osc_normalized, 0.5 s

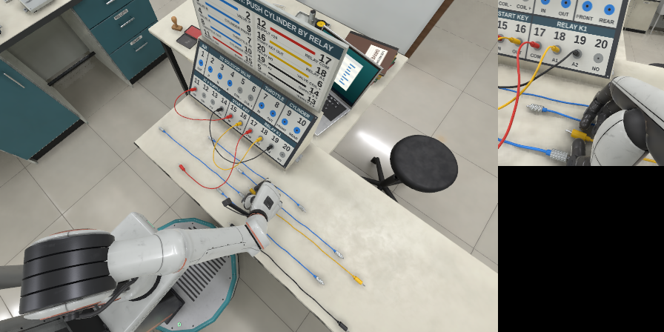R 535 -114 5, 1 46 -89, 99 -9 -4, 7, tips 25 46 155, 25 87 156, 9 62 105, -14 57 94, -31 55 84. Base. Camera 382 -278 892, 24 26 -93, 64 -76 -5

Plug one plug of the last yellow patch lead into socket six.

[-0.023, 0.003, -0.019, -0.001, 0.018, -0.004, 0.90, 0.000, 0.000, 0.000, 0.000, 0.000, 0.000, 0.000, 0.000, 0.000, 0.000, 0.000, 0.000, 0.000, 0.000, 0.000, 0.000, 0.000, 0.000]
